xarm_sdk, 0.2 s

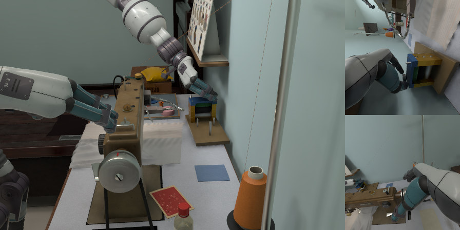R 552 -452 306, 12 70 -71, 98 -18 0, 119, tips 21 -14 152, 30 130 154, 6 130 155. L 861 135 117, 81 -13 -57, 9 99 -10, 15, tips 21 -33 153, 24 -84 154, 9 -53 87. Base. Camera 751 -984 547, -3 91 -41, 100 3 -2
right.set_servo_cartesian([551.8, -452.3, 305.6, -179.8, -45.0, 79.7])
right.set_gripper_position(850)
right.move_thumb(21.4, -13.6, 151.9)
right.move_index(29.9, 129.6, 153.6)
right.move_middle(5.8, 130.3, 154.5)
left.set_servo_cartesian([861.4, 135.1, 117.3, -170.0, 54.6, -177.2])
left.set_gripper_position(109)
left.move_thumb(21.1, -32.9, 153.2)
left.move_index(23.7, -83.9, 154.4)
left.move_middle(9.1, -53.3, 87.2)
base.move(0.0, 0.0, 0.0)

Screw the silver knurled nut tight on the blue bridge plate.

right.set_servo_cartesian([551.9, -452.3, 305.6, -179.8, -45.0, 79.7])
right.move_thumb(21.3, -13.4, 152.0)
right.move_index(30.0, 129.5, 153.6)
right.move_middle(5.7, 130.2, 154.5)
left.set_servo_cartesian([861.5, 135.5, 116.9, -170.0, 54.6, -177.2])
left.set_gripper_position(126)
left.move_thumb(21.6, -31.6, 153.4)
left.move_index(23.0, -84.6, 154.3)
left.move_middle(8.4, -53.7, 91.3)
